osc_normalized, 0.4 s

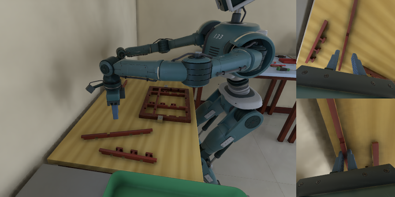R 669 -300 24, 24 -4 -97, -95 18 -24, 11. L 589 279 125, 0 0 -100, 11 -99 0, 35. Base. Camera 471 886 548, -3 -86 -50, -100 3 0

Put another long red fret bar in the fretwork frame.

[-0.156, 0.082, 0.238, -0.002, 0.024, -0.001, 1.00, 0.000, 0.000, 0.000, 0.000, 0.000, 0.000, 0.37, 0.000, 0.000, 0.000]
